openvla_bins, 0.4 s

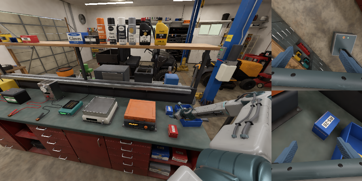R 361 214 923, -21 20 96, 81 -50 29, 94. L -729 255 -7, 0 86 51, 81 -29 50, 110. Camera 753, 0 -86 -51

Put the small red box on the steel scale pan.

111 149 95 138 168 190 218 128 128 128 128 128 128 255
